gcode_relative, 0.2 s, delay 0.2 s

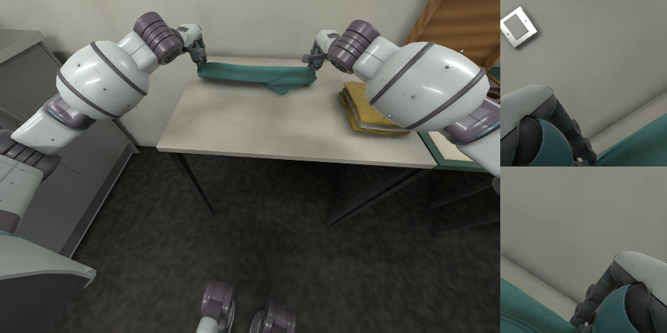R 948 -15 94, 47 10 -88, 85 19 48, 0, tips 21 49 153, 32 64 155, 7 55 151. L 863 407 96, 48 10 -87, -85 -18 -49, 0, tips 20 -46 153, 30 -64 155, 6 -61 153. Base. Head 17 57. Camera 246 21 411, 52 16 -84, 29 -96 0

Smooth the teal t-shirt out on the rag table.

T1 G91 G1 X-6.4 Y-1.0 Z-8.7 A0.4 B-1.2 C-0.1 S0.2
T2 G91 G1 X-5.4 Y-0.6 Z-8.9 A0.3 B-1.1 C0.0 S0.0
